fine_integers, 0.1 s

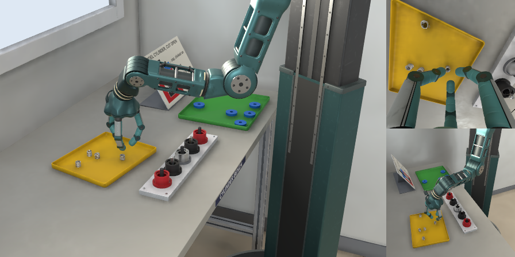R 396 -261 879, -1 0 -100, -23 97 1, 24, tips 0 -21 153, 18 10 152, -18 10 152. Base. Camera 1043 892 1576, -55 -71 -45, -79 61 1
39631,-26137,87947,3642,-31121,-85,2428,0,-2076,15277,1753,1012,15229,-1759,1016,15224,0,0,0

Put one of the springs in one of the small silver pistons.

40476,-26355,87139,3745,-31201,56,2439,0,-2073,15281,1770,1006,15226,-1711,941,15235,7,3,3
